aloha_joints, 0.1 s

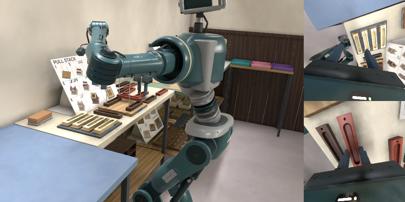R joints 90 51 -107 106 -95 74 142, 438 -235 37, 0 0 -100, 100 6 0, 30. L joints 91 86 -69 134 106 -106 -62, 290 330 225, 0 0 -100, 93 -37 0, 66. Torso joints 364. Base. Camera -401 1114 493, 47 -83 -30, -86 -51 6
[1.593, 1.503, -1.212, 2.332, 1.843, -1.842, -1.080, 0.60, 1.566, 0.896, -1.870, 1.851, -1.664, 1.283, 2.481, 0.27, 0.364, 0.000, 0.000, 0.000]

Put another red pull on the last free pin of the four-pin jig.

[1.593, 1.503, -1.212, 2.332, 1.843, -1.842, -1.080, 0.60, 1.611, 0.911, -1.840, 1.873, -1.622, 1.339, 2.477, 0.18, 0.364, 0.000, 0.000, 0.000]
